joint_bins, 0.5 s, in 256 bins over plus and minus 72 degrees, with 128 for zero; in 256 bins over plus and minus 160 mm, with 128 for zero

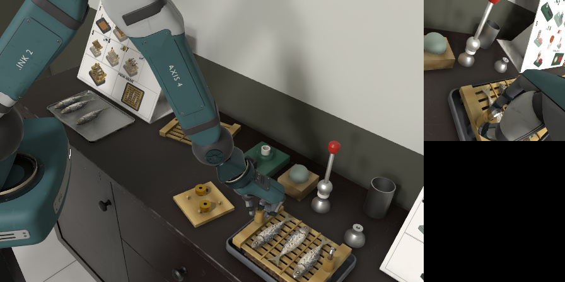R joints 4 33 126 -13 17, 547 -5 927, -2 18 -98, 95 -30 -7, 7, tips 15 31 124, 16 60 126, 7 45 63. Torso joints 708. Base. Camera 343 -625 1597, 12 79 -60, 99 -15 1

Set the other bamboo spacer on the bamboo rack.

128 130 128 127 128 22 127 117 131 126 140 131 128 128 128 128 128 128 128
